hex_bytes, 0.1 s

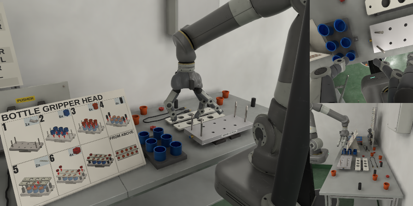R 106 361 811, 0 100 0, 98 0 20, 70, tips 0 -48 176, 30 125 157, 0 45 178, -30 125 157. Base. Camera 524, -1 36 93, 100 4 0

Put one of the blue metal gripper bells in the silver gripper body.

7C279980E8107E88D68AC800800800800800800800800800800800800800800800
